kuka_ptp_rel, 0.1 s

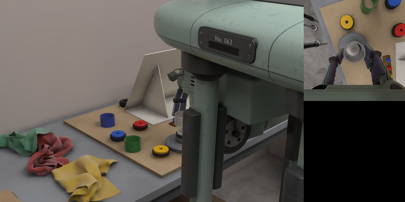R joints 90 92 -71 125 -69 96 -49, 562 -129 122, 2 21 -98, 100 -5 1, 54. Torso joints 586. Base. Camera -424 534 613, 82 -45 -35, -49 -87 -2

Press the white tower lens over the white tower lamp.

PTP_REL {A1 0.15, A2 -0.49, A3 -0.82, A4 0.22, A5 -0.84, A6 -0.36, A7 -0.20}
GRIP(44.5)
